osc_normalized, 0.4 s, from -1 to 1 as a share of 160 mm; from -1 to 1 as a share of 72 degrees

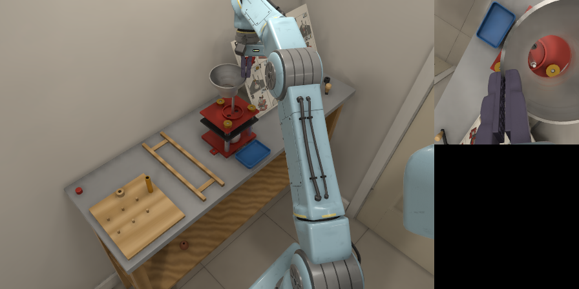R 562 -298 1101, -25 26 -93, 72 69 0, 2. Base. Camera 19 331 1705, 49 -46 -74, -69 -73 0

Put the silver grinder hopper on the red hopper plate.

[-0.024, -0.137, -0.432, 0.035, 0.034, 0.008, 1.00, 0.000, 0.000, 0.000]
